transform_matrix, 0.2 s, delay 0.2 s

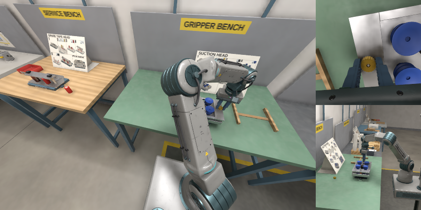R 485 -95 106, 0 0 -100, 9 100 0, 25. Base. Head 14 49. Camera -1 169 589, 64 16 -75, 25 -97 0
matrix: -0.996 0.086 0.000 0.485 0.086 0.996 0.001 -0.095 0.000 0.001 -1.000 0.106; gripper: 0.025
base: 0.000 0.000 0.000
head: 0.251 0.852

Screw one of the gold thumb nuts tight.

matrix: -0.810 0.587 0.000 0.485 0.587 0.810 0.000 -0.095 0.000 0.001 -1.000 0.106; gripper: 0.000
head: 0.249 0.851
